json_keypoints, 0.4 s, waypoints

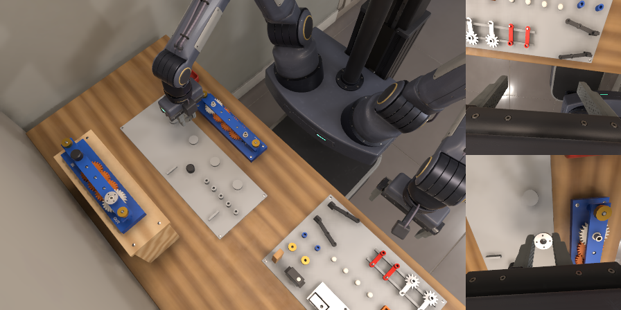R 474 -212 75, 0 0 -100, -100 4 0, 27. L 342 355 170, 0 0 -100, 0 -100 0, 110. Base. Camera 723 279 990, -26 -32 -91, -71 70 -4
{"right": {"points": [474.1, -211.9, 194.9, 497.6, -213.1, 74.9, 450.8, -211.1, 74.8]}, "left": {"points": [342.5, 354.7, 289.7, 342.2, 289.5, 169.7, 342.2, 419.5, 169.6]}, "base": [0.0, 0.0, 0.000]}

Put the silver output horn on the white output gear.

{"right": {"points": [403.2, -203.4, 207.2, 423.2, -204.3, 87.1, 382.3, -202.6, 87.3]}, "left": {"points": [342.5, 354.8, 289.6, 342.3, 289.6, 169.7, 342.3, 419.6, 169.5]}}
